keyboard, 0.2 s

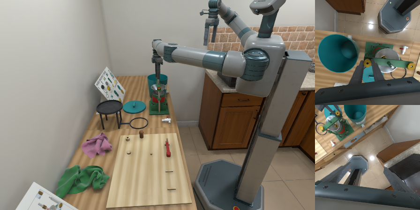R 392 257 1366, 0 100 0, 63 0 78, 128. L -4 521 1342, 0 100 0, 30 0 -95, 28. Base. Camera 771, -1 51 86, 100 1 0

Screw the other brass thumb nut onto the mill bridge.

L> f4 w1 x28
